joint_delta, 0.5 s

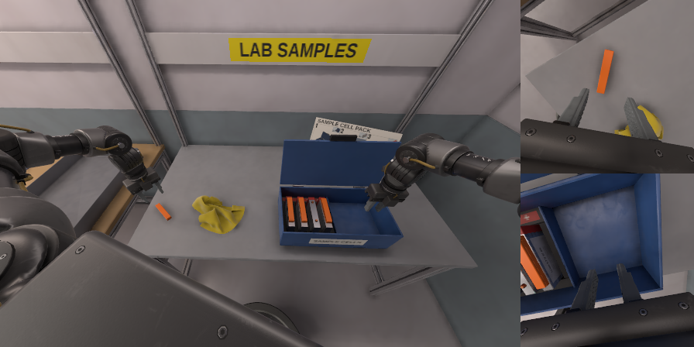R joints 91 20 -114 67 -68 10 119, 620 -240 973, 0 0 -100, 34 -94 0, 31. L joints 93 81 -119 91 -64 0 -11, 364 624 941, 0 0 -100, 94 -35 0, 56. Torso joints 856. Base. Head 22 47. Camera 122 30 1552, 63 25 -73, 37 -93 0

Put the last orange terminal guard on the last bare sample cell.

R500501501502500499501500 L420478480455599511492501 B500500500
